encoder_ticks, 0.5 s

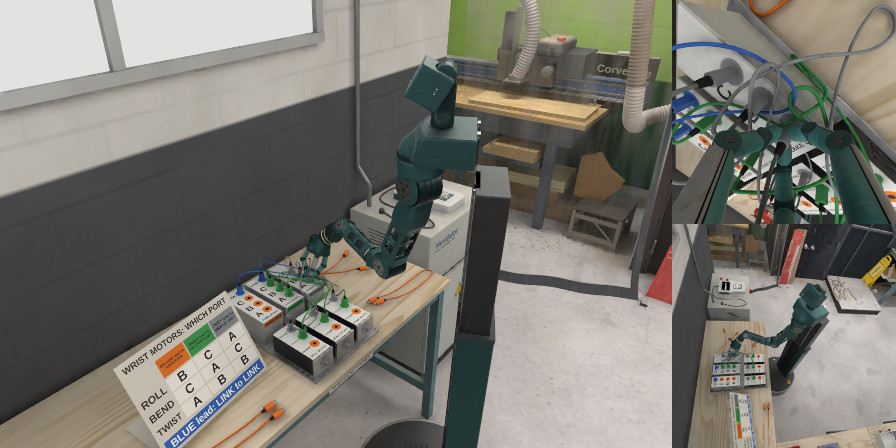R joints 43 14 86 39 -61 154, 489 -228 143, 29 25 -92, -92 33 -20, 10, tips 0 -13 151, 12 7 151, -12 7 151. Torso joints 837. Base. Camera -25 1326 1252, 22 -85 -48, -97 -24 -2
2542,2211,3026,2491,1359,3806,10,0,-13,151,12,7,151,-12,7,151,837,0,0,2048

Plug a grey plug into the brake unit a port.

2543,2210,3016,2496,1367,3798,0,0,6,141,-10,-6,136,11,-7,135,836,0,0,2048
